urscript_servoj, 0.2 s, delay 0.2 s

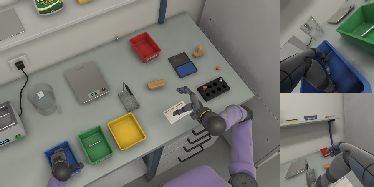R joints 94 42 -35 135 52 -116 118, 482 -200 308, 58 52 -63, 72 -68 11, 83, tips 17 -11 104, 26 92 107, 7 92 107. L joints 78 60 -65 110 55 -74 48, 572 309 20, -1 0 -100, -100 0 1, 70, tips 17 1 106, 26 -84 106, 7 -84 106. Torso joints 260. Camera 78 245 1393, 41 -26 -87, -48 -87 4
servoj([1.6327, 0.7297, -0.6046, 2.3555, 0.9077, -2.0230, 2.0573]) # right
rq_move(0) # right
set_thumb([0.017, -0.011, 0.104]) # right
set_index([0.026, 0.092, 0.107]) # right
set_middle([0.007, 0.092, 0.107]) # right
servoj([1.3641, 1.0522, -1.1319, 1.9189, 0.9602, -1.2934, 0.8443]) # left
rq_move(40) # left
set_thumb([0.017, 0.001, 0.106]) # left
set_index([0.026, -0.084, 0.106]) # left
set_middle([0.007, -0.084, 0.106]) # left
set_torso([0.260])

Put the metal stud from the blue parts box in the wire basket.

rq_move(85) # left
set_thumb([0.017, -0.006, 0.106]) # left
set_index([0.026, -0.076, 0.106]) # left
set_middle([0.007, -0.076, 0.106]) # left
